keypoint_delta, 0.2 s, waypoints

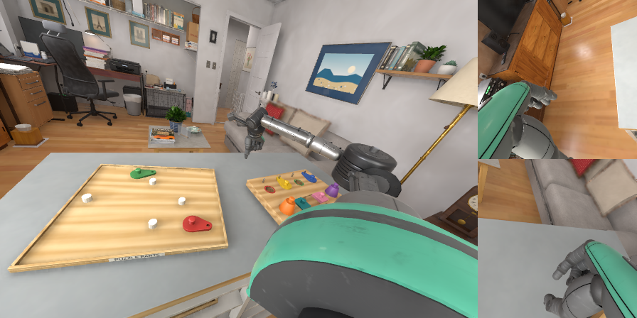R 111 322 657, 0 100 0, 32 0 95, 12, tips 15 28 124, 16 66 126, 6 43 74, -10 40 66, -21 39 60. L -392 30 -84, 0 100 0, 81 0 -58, 96, tips 15 12 123, 21 -106 124, 4 -106 125, -13 -107 122, -28 -104 102. Base. Head -55 20. Camera 416, 10 47 87, 98 -21 0

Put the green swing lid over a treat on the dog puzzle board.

R443501490497501499498501499t500500500i500499499m500500500r500500499l500500500 L500500500500500500500500500 B500500500
